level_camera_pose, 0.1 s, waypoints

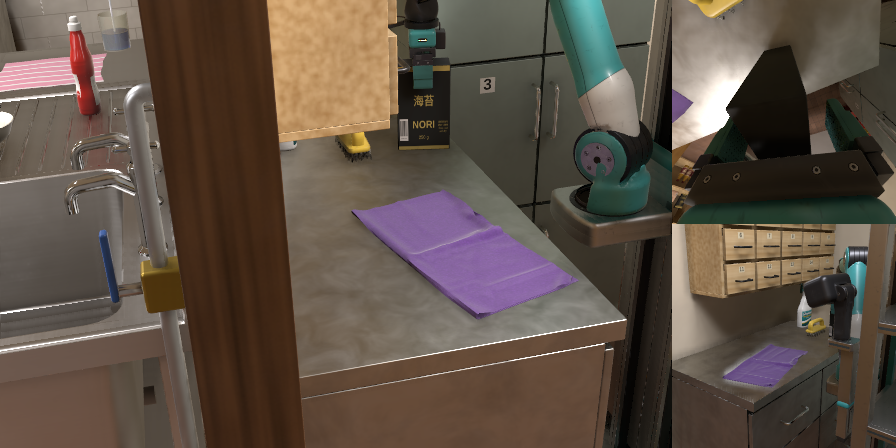R 153 533 1708, 0 100 0, 5 0 100, 94. Camera 690, -2 46 89, 100 5 0
R538633677500600500505500600094

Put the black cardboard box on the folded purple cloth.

R538633677500600500504500600054
